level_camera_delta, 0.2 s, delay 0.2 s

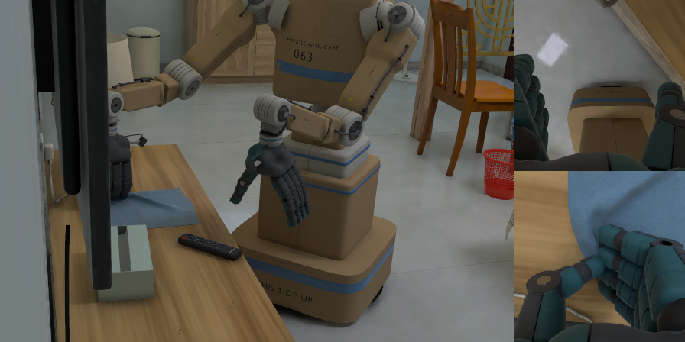R -382 783 1793, 0 100 -2, 43 -1 -90, 0, tips 0 -7 175, 43 9 182, 14 9 182, -14 9 182, -43 9 182. L 72 734 1661, 2 100 5, -89 0 46, 156, tips 0 97 180, 43 -93 183, 14 -93 183, -14 -93 183, -43 -93 183. Camera 1268, 2 36 93, 100 -6 0

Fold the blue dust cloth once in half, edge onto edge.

R500495500501500500500t500509497i500494499m500494499r500494499l500494499 L500500500
